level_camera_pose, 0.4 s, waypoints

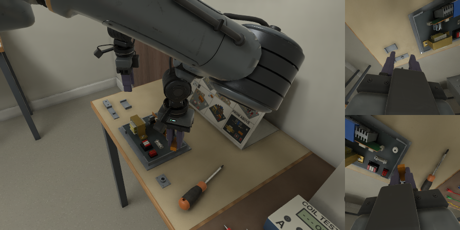R 10 550 545, -1 100 0, 95 1 -31, 17. L -160 498 789, 1 100 0, -5 0 -100, 40. Base. Camera 630, 0 63 78, 100 0 0
R502637386499600500595501469017 L460625447501600500495500400040 B500500500

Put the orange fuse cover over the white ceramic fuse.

R495637392499600500599501515012 L460624447
